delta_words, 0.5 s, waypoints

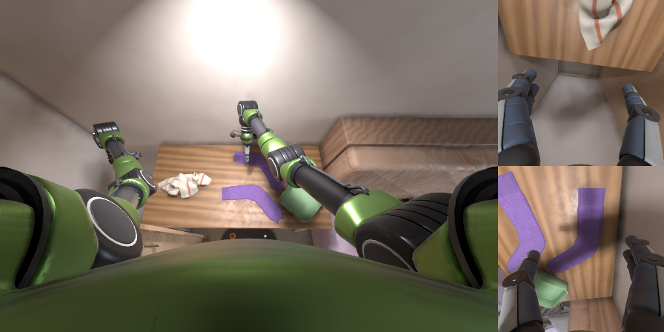R -3 831 474, 2 100 2, 5 -2 100, 126, tips 0 -73 146, 12 72 147, -12 72 147. L -584 831 356, -1 100 2, 2 2 -100, 126, tips 0 73 146, 12 -72 147, -12 -72 147. Base. Head 0 66. Camera 1816, 0 91 40, 100 0 0

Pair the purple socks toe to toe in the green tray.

R right 46 down 19 away 5 tipaway 9 cw 19 tipright 7 close 11t500509502i500492502m500492502 L right 52 down 14 away 58 tipaway 9 ccw 9 tipleft 5 close 13t500490502i500508502m500508502 E500500
